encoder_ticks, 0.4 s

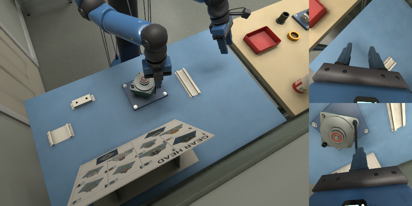R joints -34 18 93 -1 -103 39, 491 54 133, 13 7 -99, 10 99 8, 0. L joints 19 -18 129 -15 -83 -153, 380 380 145, 35 40 -85, 75 -66 0, 47. Torso joints 804. Base. Camera 831 -61 763, -38 12 -92, 23 97 3
1664,2256,3103,2038,881,2494,0,2263,1847,3521,1874,1098,311,47,804,0,0,2048

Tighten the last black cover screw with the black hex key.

1606,2222,3144,1978,827,2686,24,2261,1848,3520,1872,1097,312,47,804,0,0,2049
